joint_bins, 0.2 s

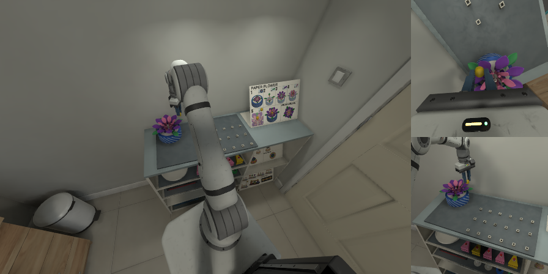R joints 10 42 74 0 64 -57, 694 -112 182, 0 0 -100, -74 67 0, 21. Torso joints 513. Camera -8 109 724, 58 -35 -73, -51 -86 0

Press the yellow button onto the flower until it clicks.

113 130 129 128 125 143 27 128
